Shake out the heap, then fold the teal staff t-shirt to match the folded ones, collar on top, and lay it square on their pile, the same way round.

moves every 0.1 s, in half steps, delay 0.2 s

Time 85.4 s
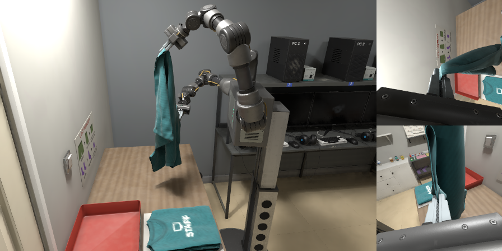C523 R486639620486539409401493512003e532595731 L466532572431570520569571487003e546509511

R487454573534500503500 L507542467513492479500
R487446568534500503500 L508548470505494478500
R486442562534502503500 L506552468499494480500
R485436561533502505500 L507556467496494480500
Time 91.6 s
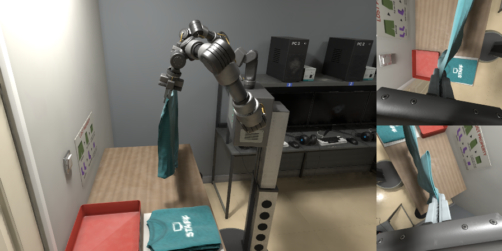C523 R476565661465591479407465503003e552526703 L474587541472596507596528500003e529524484

R499448465501504517500 L501486469493500508500e526490488
R501452469500504516500 L501486472493500508500
R500460476500502513500 L501490477495502506500
R500470484499502510500 L502494483
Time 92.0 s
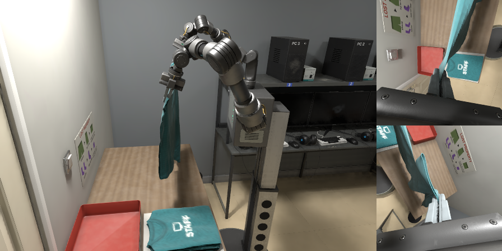C523 R476554653453586481412453506003e556522699 L474584534466594503594534499003e534523481

R499484492 L501496490499500502500
hold
hold
hold
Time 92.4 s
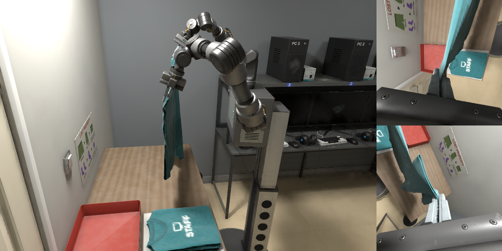C523 R476548650447583482415447507003e557520696 L474583530464593501593536498003e536522479

L502500501
hold
hold
R502500501 L502500501
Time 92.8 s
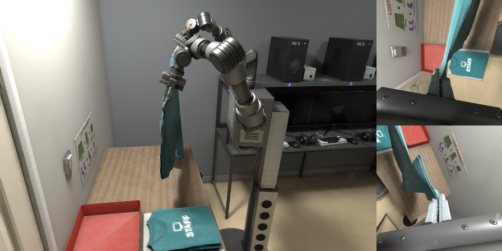C523 R476548650447583482415447507003e557519696 L474583530464593501593536498003e536522479

hold
hold
hold
hold
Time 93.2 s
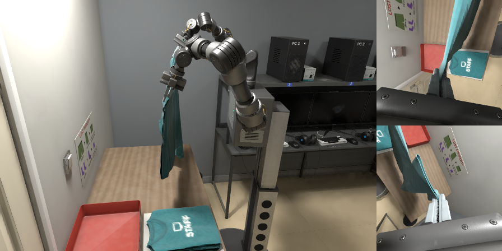C523 R476548650447583482415447507003e557520697 L474583530464593501593536498003e536522479

hold
R476584500e473532535 L476580498500500503500
R455656501502500501500e446560559 L456648496
R456636502500500500500 L459628499
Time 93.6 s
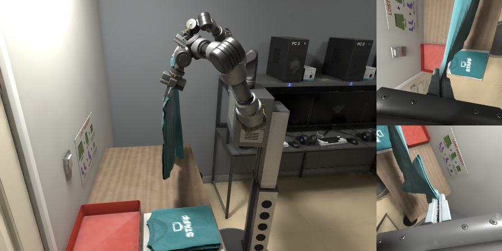C523 R476548650447583482415448507003e557520697 L474583530464593501593536498003e536522479

R477544502 L477540502
R520424501 L518424500
R557344499 L556346496
R561368494 L561370494e568450513
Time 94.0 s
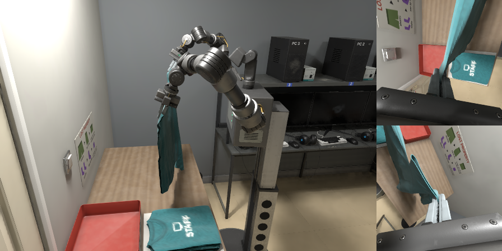C523 R468570650448583482415448507003e550528705 L466603530463593501593537498003e525531477

R531456495 L531458495e525482508
R472580502e478530531 L473580498e462528491
R430658508e450558558 L431654504e422558483
R435634508 L437628506
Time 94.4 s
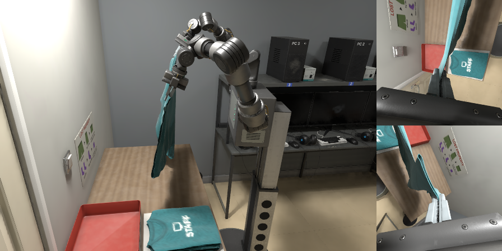C523 R479548649446582482416446507003e557520697 L477581529461592501592539498003e537522478

R475544505 L478540504
R537418500 L535420499
R580336495 L576344494
R580362493 L575372493e566452515
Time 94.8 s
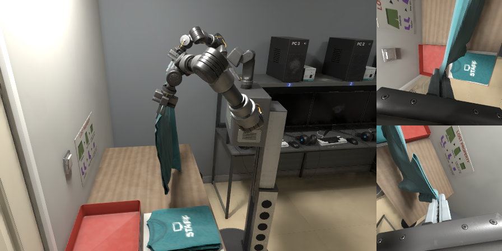C523 R465571651448584482415449507003e550528705 L464604530464593501593536498003e526531476

R544442495 L542448497
hold
L465512507
hold
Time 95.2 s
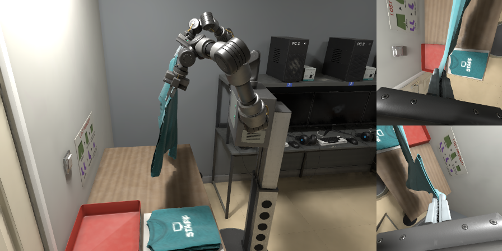C523 R481546650446582482416446507003e558520697 L479581529461592502592539498003e537522478

hold
hold
hold
hold
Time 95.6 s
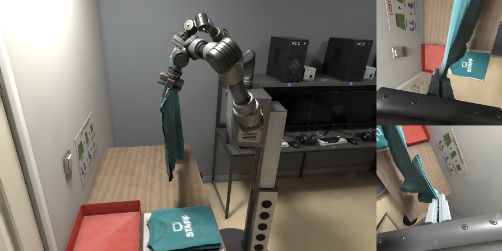C523 R472550652448584482415449507003e557520697 L471583530464593501593536498003e537522479

hold
R483506504
hold
hold
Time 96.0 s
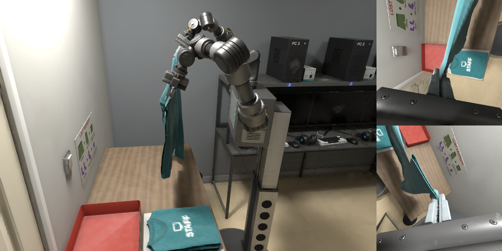C523 R478548650446583482416447507003e557520697 L476582529462592501592538498003e537522478

L510496498
hold
hold
hold
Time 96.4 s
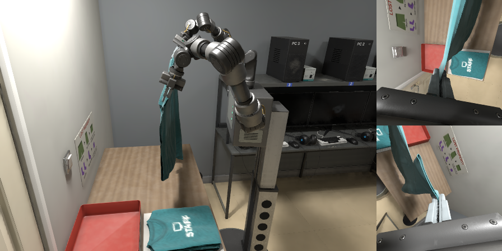C523 R475549651447583482415448507003e557520697 L474582530463593501593537498003e537522479

hold
hold
hold
hold
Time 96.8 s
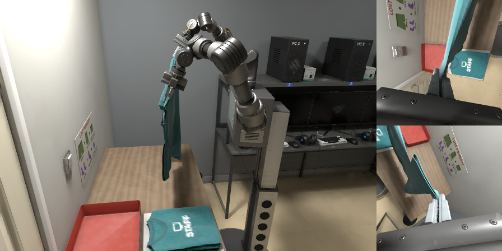C523 R476548651447583482415447507003e557520697 L475582530463593501593537498003e537522478

hold
hold
hold
hold
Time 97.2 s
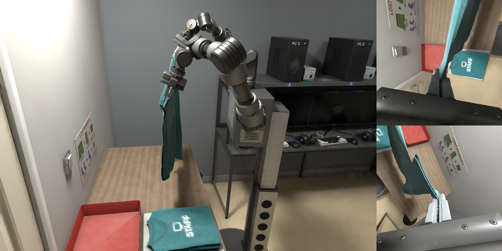C523 R476548651447583482415447507003e557520697 L475582530463593501593537498003e537522478

hold
hold
hold
hold
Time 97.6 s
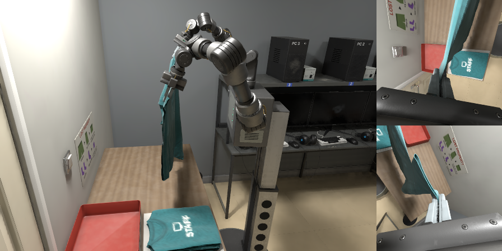C523 R476549651447583482415447507003e557520697 L474582530463593501593537498003e537522478

hold
hold
hold
hold
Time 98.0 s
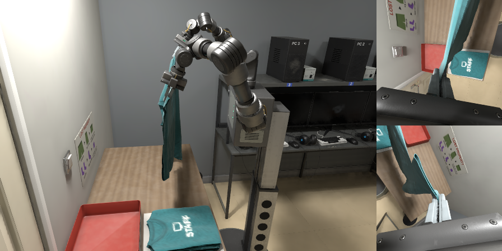C523 R476548651447583482415447507003e557520697 L475582530463593501593537498003e537522478

hold
hold
hold
hold
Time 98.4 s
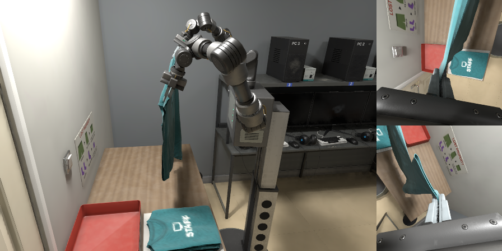C523 R476548651447583482415447507003e557520697 L475582530463593501593537498003e537522478

hold
hold
hold
hold
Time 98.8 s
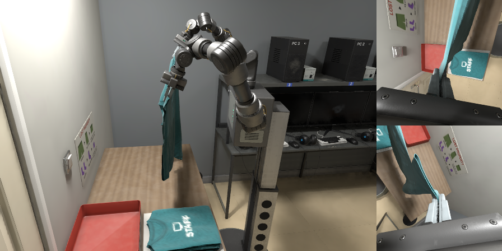C523 R476548651447583482415447507003e557520697 L475582530463593501593537498003e537522478

hold
hold
hold
hold
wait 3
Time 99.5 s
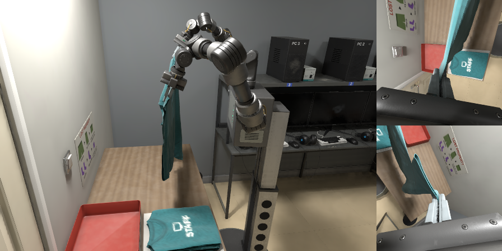C523 R476548651447583482415447507003e557520697 L475582530463593501593537498003e537522478

hold
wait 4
R500502497500502497500 L498496499
R498506496498506493500 L495490496
R497510497498510487500 L493484496
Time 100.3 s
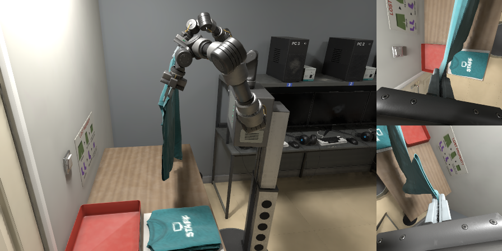C523 R476548651447583482415447507003e557520697 L475582530463593501593537498003e537522478

R495512496497512485500e488486471 L493480496e513488509
R494514498497512482500e492482464 L491478495e518484513
R497514497497514482500e494482461 L491474495e518484513
R498514499497516482500e489484461 L493474496e512488513
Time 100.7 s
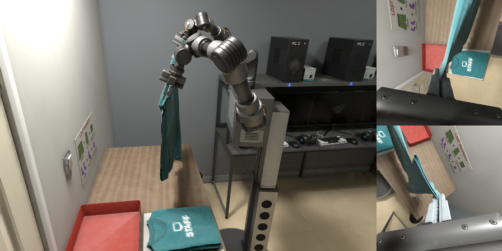C523 R475550650453587484412454513003e555518693 L473579529463593501593537498003e538521480

R498516499497516482500e487486460 L493474496
R497516500497516479500e487486457 L491474495
R496516499497514479500e484488457 L490474497
R494514498497514482500 L490476497
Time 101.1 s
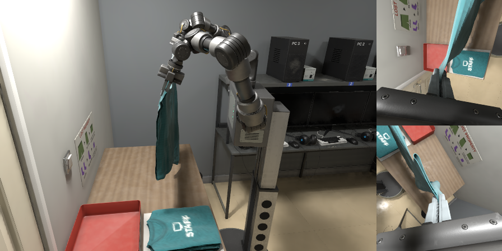C523 R475554650463592487409467523003e553515685 L472574528463593501593537498003e541518482

R497514497497514485500 L493478496
R498510499498510487500e488494465 L494482498
R500506500498508490500e495494469 L497486500
R501502498500504494500 L500492500
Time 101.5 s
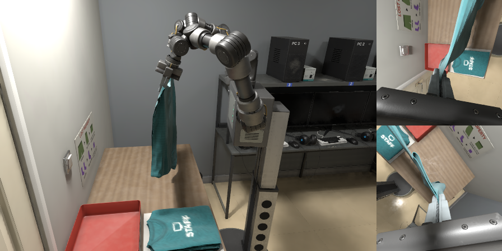C523 R473557649474596488408480533003e549513677 L469569527463593501593537498003e542517485

hold
hold
hold
hold
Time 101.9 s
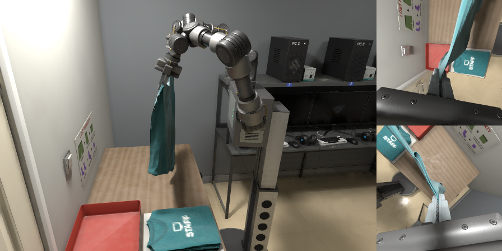C523 R473558649479597488408484537003e548513673 L469568527463593501593537498003e542517486

hold
R502500501
R500500503 L500498500
hold
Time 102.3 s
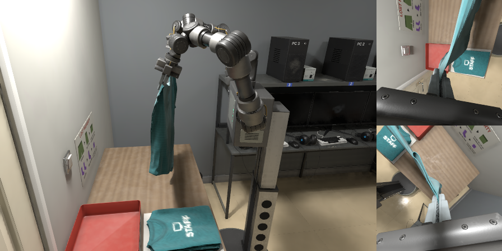C523 R473558649479597488408484536003e548513673 L469568527463593501593537498003e542517486

hold
hold
hold
hold
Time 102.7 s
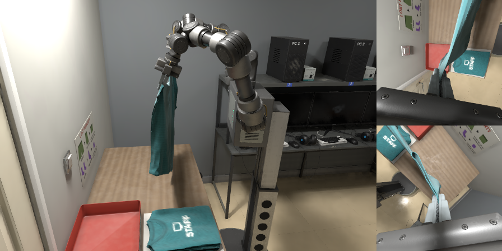C523 R473558650479597488408484536003e548513673 L469567527463593501593537498003e542517486

hold
hold
hold
hold
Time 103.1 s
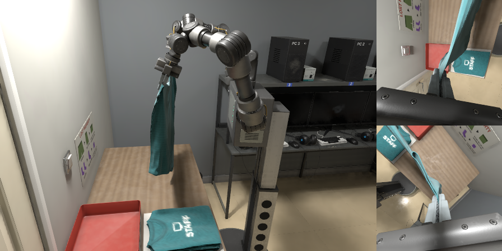C523 R473558650479597488408484536003e548513673 L469568527463593501593537498003e542517486

hold
hold
hold
hold
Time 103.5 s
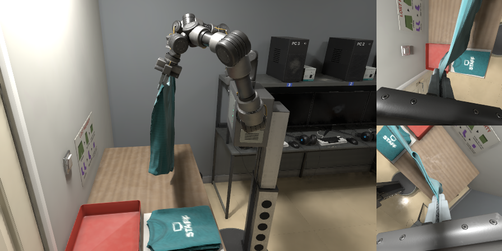C523 R473558650479597488408484536003e548513673 L469567527463593501593537498003e542517486

hold
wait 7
B500500502
B500500508
B500500518
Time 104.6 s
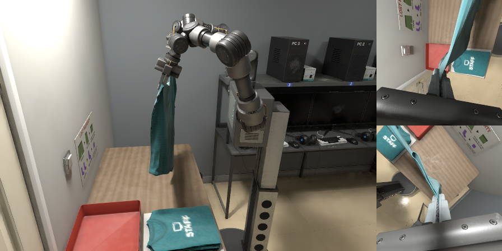C523 R473558650479597488408484536003e548513673 L469567527463593501593537498003e542517486

B500500527
L501500493 B500500536
R501498493 B500500545
B500500552
